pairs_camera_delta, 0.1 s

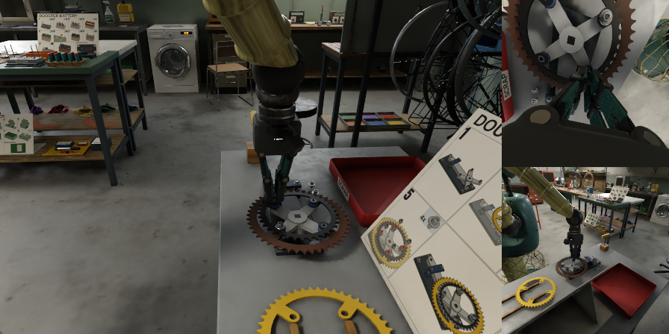R 46 41 640, 0 88 48, -100 3 -6, 8. Base. Camera 1312, 0 -87 -48

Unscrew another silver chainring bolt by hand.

position x=-6 y=+1 z=-2 rotation rx=+0.5 ry=-20.7 rz=-11.1 grip=-2
